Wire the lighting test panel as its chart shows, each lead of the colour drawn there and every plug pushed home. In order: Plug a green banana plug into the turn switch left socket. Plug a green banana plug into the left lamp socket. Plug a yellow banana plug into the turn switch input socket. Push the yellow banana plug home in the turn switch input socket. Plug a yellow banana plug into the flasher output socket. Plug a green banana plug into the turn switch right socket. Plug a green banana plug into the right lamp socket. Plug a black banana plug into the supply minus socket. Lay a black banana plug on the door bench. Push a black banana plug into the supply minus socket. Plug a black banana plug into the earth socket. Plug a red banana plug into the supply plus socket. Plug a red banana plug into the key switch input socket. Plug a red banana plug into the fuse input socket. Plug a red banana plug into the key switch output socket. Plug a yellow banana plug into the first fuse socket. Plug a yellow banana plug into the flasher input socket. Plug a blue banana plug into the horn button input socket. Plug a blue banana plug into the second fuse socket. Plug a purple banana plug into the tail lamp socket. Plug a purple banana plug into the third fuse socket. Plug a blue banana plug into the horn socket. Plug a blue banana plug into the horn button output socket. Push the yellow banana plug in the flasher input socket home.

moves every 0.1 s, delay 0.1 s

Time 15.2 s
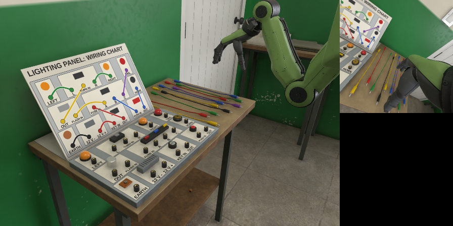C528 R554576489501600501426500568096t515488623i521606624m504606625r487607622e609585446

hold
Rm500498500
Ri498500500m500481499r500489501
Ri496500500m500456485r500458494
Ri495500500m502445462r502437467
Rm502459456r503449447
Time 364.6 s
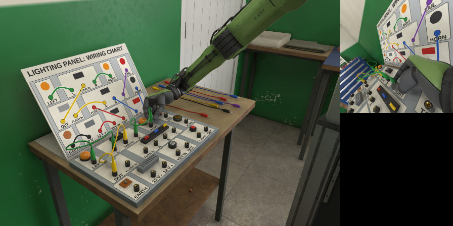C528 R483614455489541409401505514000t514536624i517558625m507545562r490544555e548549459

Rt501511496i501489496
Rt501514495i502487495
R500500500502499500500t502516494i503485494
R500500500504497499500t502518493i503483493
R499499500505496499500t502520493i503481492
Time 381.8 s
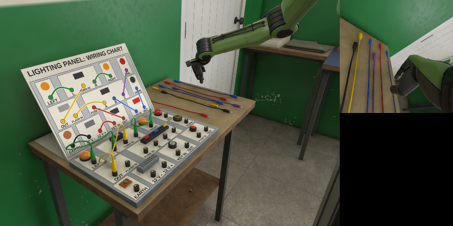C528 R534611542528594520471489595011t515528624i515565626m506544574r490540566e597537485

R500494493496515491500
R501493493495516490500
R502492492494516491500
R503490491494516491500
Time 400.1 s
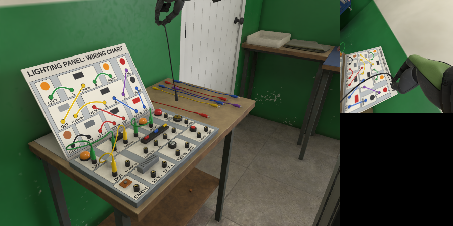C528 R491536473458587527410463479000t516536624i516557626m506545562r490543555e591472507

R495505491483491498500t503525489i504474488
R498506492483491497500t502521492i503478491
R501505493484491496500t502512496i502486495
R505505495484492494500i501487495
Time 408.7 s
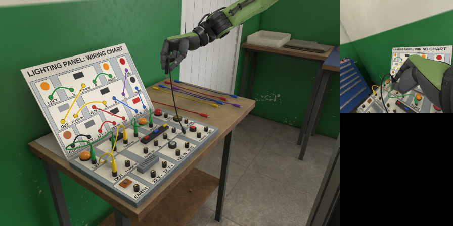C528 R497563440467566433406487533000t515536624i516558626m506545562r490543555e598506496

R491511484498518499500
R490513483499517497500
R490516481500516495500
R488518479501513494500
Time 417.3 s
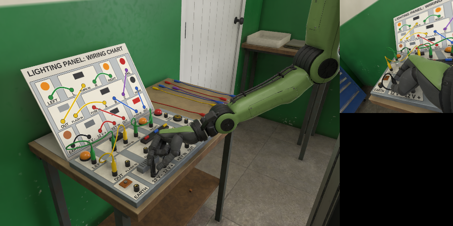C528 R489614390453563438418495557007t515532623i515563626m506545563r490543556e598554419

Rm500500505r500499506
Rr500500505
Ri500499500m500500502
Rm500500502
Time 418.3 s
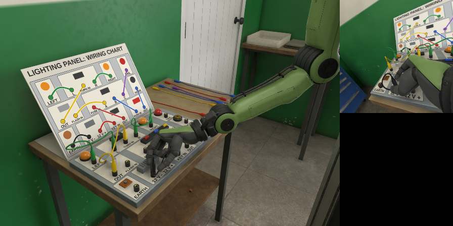C528 R489614390453563438418494557011t515529624i515565625m507544574r490541566e598554419

R507482510500500507500
R511476513500500507500
R514470516501499506500
R519470521504499501500
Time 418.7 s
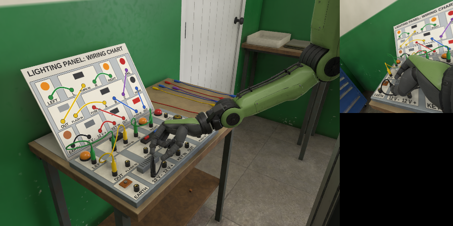C528 R492606394448559439419488557011t515529624i515565625m507544574r490541566e605553422

R523473525507498495500
R526477529509497491500
R528482531511497489500
R529489530512497487500
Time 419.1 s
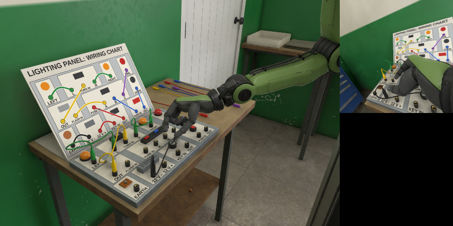C528 R502595404453567443417487553011t515529624i515565625m507544574r490541566e617549434

R529494529512497486500
R529498529512498486500
R529500528512498485500
R529502528513498485500
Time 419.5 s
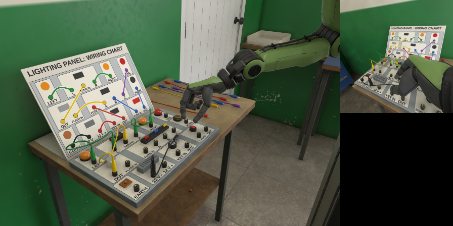C528 R515593417470584454412495548011t515529624i515565625m507544574r490541566e624542450

R529502528513499485500
R529502528512500485500
R529502529512500486500
R529502529513501485500
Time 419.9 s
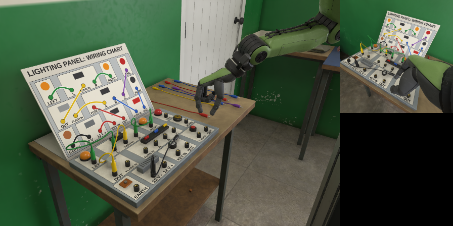C528 R529594430491595471412506547011t515529624i515565625m507544574r490541566e626535462

R530502529513502485500
R530502529512503485500
R529502529512504486500
R529502528512505485500
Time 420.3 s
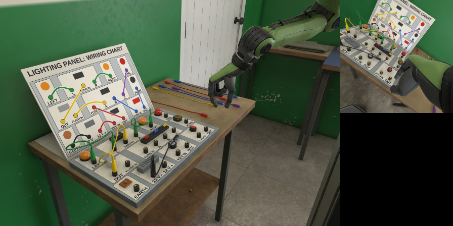C528 R543596444512599488416516551011t515529624i515565625m507544574r490541566e626528471

R529501528512505485500
R529500527512505486500
R529500527512506486500
R529500528512507486500
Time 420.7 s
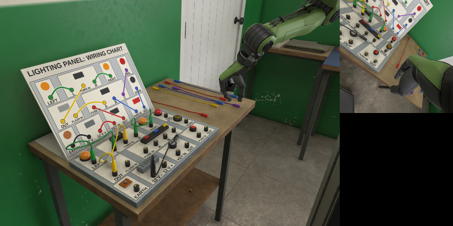C528 R556597456532595503424523561011t515529624i515565625m507544574r490541566e626524476

R529500529512508486500
R529499529512508486500
R529498528512508487500
R528498528512509488500
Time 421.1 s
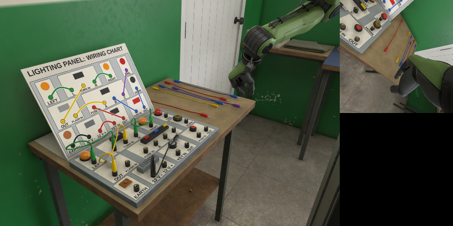C528 R570597469552585514437526573011t515529624i515565625m507544574r490541566e625522478

R528498528512509488500
R528499528512509488500
R528499528512510488500
R527501527512511488500
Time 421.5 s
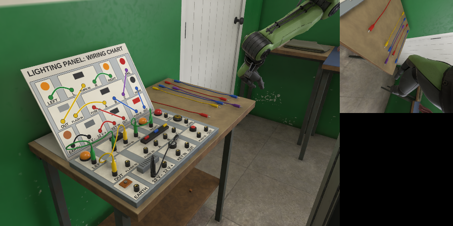C528 R583596482568571520452522585011t515529624i515565625m507544574r490541566e625520480

R527503527512511489500
R527505527512511490500
R527506527512512491500
R526509525511512493500
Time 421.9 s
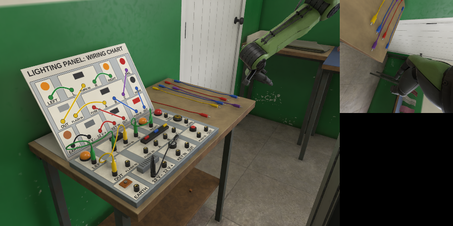C528 R596597494581555519470513595011t515529624i515565625m507544574r490541566e624521479

R524511522510511494500
R520512516508509496500
R516511511506508498500
R510508506504505500500
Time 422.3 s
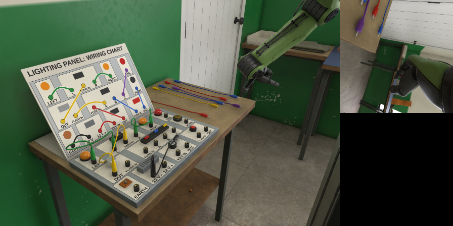C528 R607602503589545511487501599011t515529624i515565625m507544574r490541566e622525477

R505505503502503500500
R502503501
R501501501
hold
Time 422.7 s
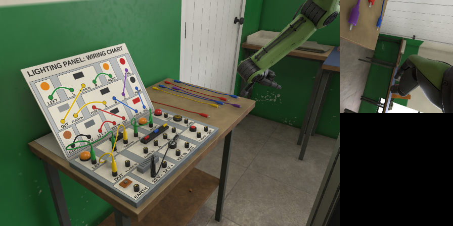C528 R610604505590544508493497600011t515529624i515565625m507544574r490541566e622527475

hold
hold
B500500505
B500500515
B500500527
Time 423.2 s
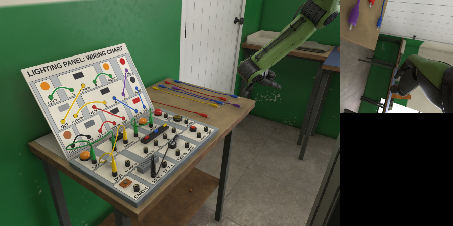C528 R610604505589544508492497600011t515529624i515565625m507544574r490541566e621527475

B500500537
R498499499 B500500547
B500500555
B500500563
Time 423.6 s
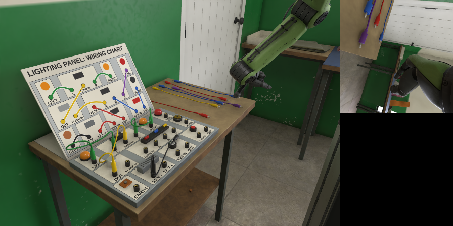C528 R597604504588544518482497598011t515529624i515565625m507544574r490541566e612527475

B500500569
B500500574
B500500578
B500500581
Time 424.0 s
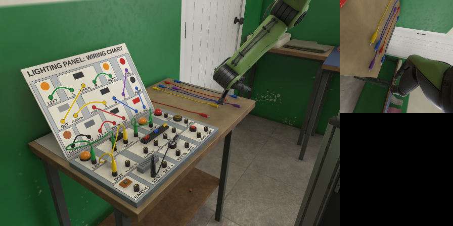C528 R573604497583544535463497593011t515529624i515565625m507544574r490541566e593527472

B500500581
B500500580
R500500500 B500500578
B500500574
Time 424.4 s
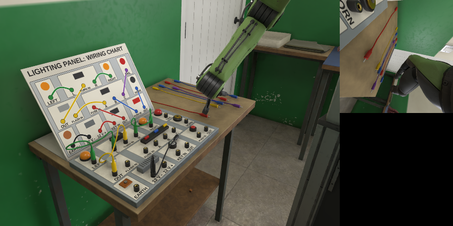C528 R546604482572544554442497581011t515529624i515565625m507544574r490541566e572527463

B500500569
B500500562
B500500554
B500500546
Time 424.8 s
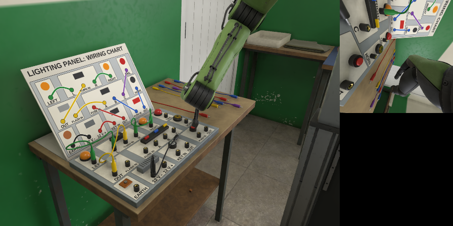C528 R527604465559544567426497567011t515529624i515565625m507544574r490541566e556527452

B500500536
R501500501 B500500525
B500500514
R501500501
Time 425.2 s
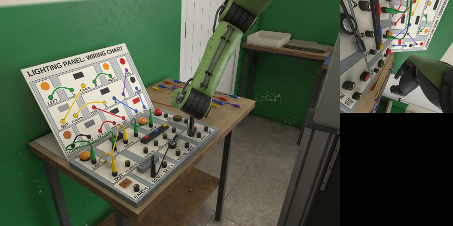C528 R518604455551544574419497558011t515529624i515565625m507544574r490541566e548527444

hold
hold
hold
hold
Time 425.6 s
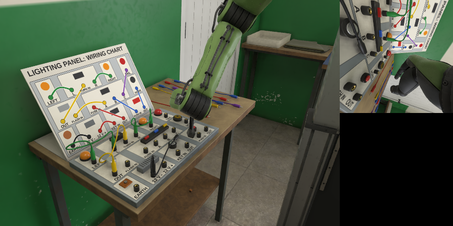C528 R517604454551544574418497558011t515529624i515565625m507544574r490541566e548527444

R498499497499499500500
R496498494497497500500
R492497488495494500500
R489497483492492501500
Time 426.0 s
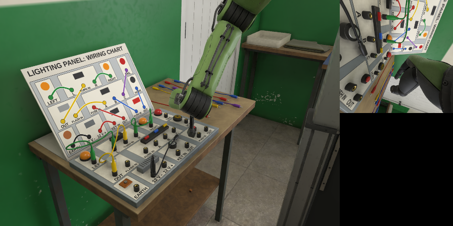C528 R516604452549546574417499555011t515529624i515565625m507544574r490541566e547526444

R487497478490490501500
R487498475489489500500
R486501475488489500500
R488504478487489501500
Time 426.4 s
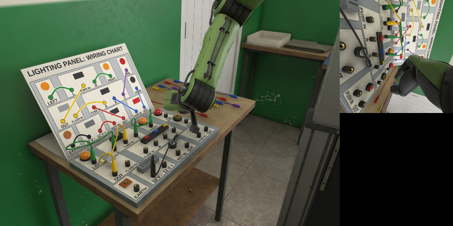C528 R510603442537558573409505542011t515529624i515565625m507544574r490541566e545523446

R491508481487491501500
R492510483488492500500
R494510487490493500500
R496509490492495500500
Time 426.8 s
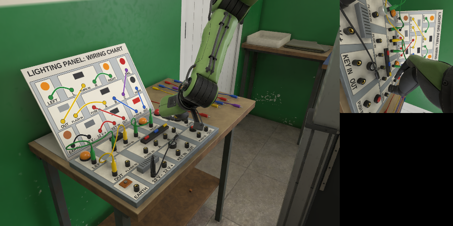C528 R505607433527570566405511528011t515529624i515565625m507544574r490541566e543520448

R497506493495497500500
R499504496497498500500
hold
hold
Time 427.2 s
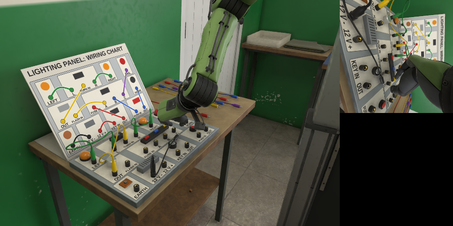C528 R504610431525574562403513523011t515529624i515565625m507544574r490541566e543520448

hold
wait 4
R501502500499500500500
R501505501497501501500
R500510502495501501500
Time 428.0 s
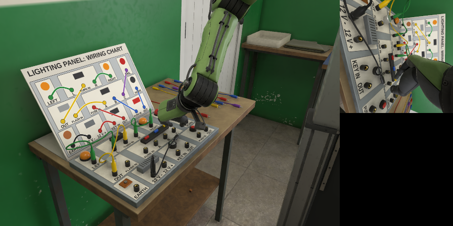C528 R504610431525575561404513523011t515529624i515565625m507544574r490541566e543519448

R500514503494501501500
R500515503494501501500
R500514503493501501500
R500513502494501501500
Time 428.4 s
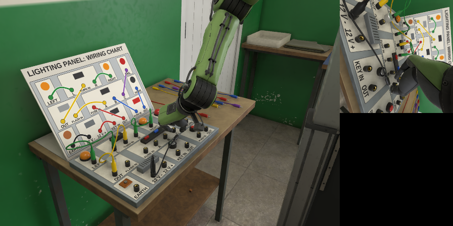C528 R504616431524581554404513523011t515529624i515565625m507544574r490541566e545520449

R500511501494501501500
R500509500495501501500
R501507501497501501500
R500504500498501500500
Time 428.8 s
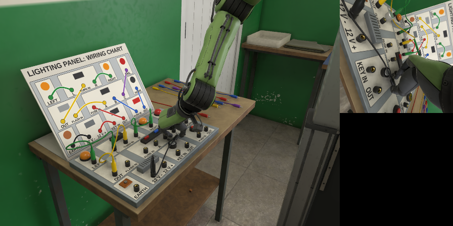C528 R504621432524585547404514524011t515529624i515565625m507544574r490541566e546520449

R500502500499500500500
R500501500499500500500
hold
hold
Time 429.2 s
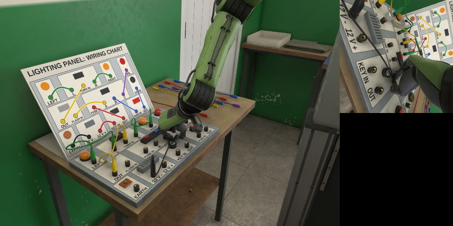C528 R504622431524586546404514524011t515529624i515565625m507544574r490541566e547520449

hold
R499501500t500504500i500497500
Rt500505500i500496500
Ri500496500
Rt500504500i500495500
Rt500504500i500495500
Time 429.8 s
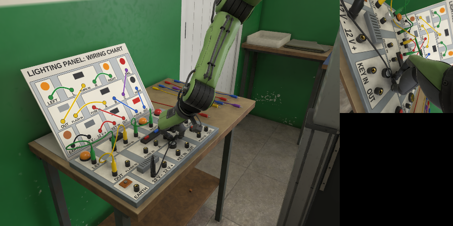C528 R504622432524586546404514524005t515533624i515562625m507544574r490541566e546520449

Rt500504500i500495500
Rt501504498i501494498
Rt502515495i503484494m500500498r500500498
Rt503524490i505476489m500500497r500500497
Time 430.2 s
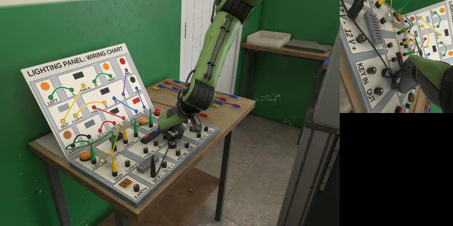C528 R504622432524586546404514524002t515535625i516559626m507544574r490541566e546520449

Rt502520492i503481492m500500497
Rt502517494i503484494m500500497r500500497
Rt502511496i502489496m500500497r500500497
Rm500500497
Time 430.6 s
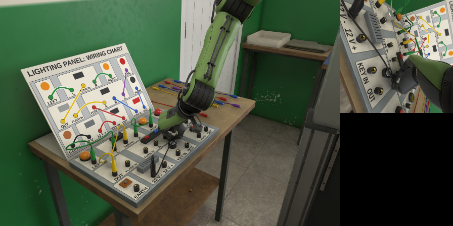C528 R504622432524586546404514524000t515536624i516558625m507544571r490541563e546521449

Rt502514495i502486494m500500497r500501497
Rt502513496i502488496m500500497
Rt502512496i502489496m500500497r500501497
Rm500500497
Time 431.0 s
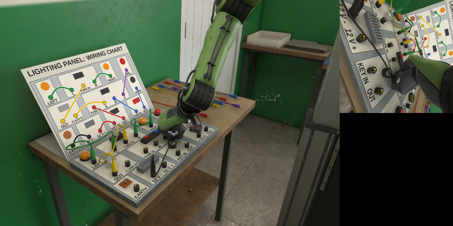C528 R504622432524586546404514524001t515535624i516558625m507544567r490542559e546521449

Rt502515495i503486495m500500497r500501498
R500500500t502512496i502489496r500501498
Rt502515495i502486494m500501498
Rt502517494i502483493
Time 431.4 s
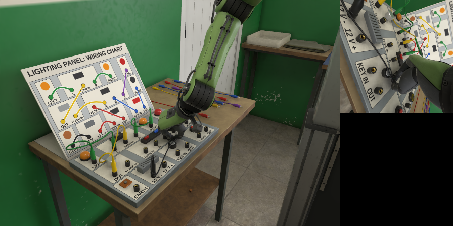C528 R504622432524586546404514524001t515536624i516558625m507544563r490543556e546520449

Rt502514495i502486495
R500498499t502512496i502489496
R500496498500499500500
R500493498501498500500
